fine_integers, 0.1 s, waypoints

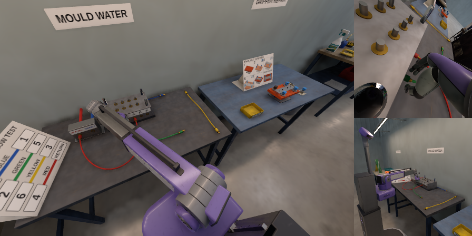R 735 82 79, 8 11 -99, -28 -95 -13, 36, tips 15 22 122, 23 73 123, 7 73 123, -8 31 76, -19 33 71. Base. Camera 20 124 808, 53 -40 -75, -60 -80 0
73530,8170,7872,-29851,4327,-1010,3610,1459,2182,12206,2347,7303,12280,671,7280,12318,-815,3091,7636,-1912,3255,7090,0,0,0

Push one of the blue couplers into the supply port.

72917,5659,13583,-30226,2942,-752,3669,1473,2140,12140,2350,7331,12259,679,7400,12252,-873,3132,7756,-1757,3218,7061,40,32,3
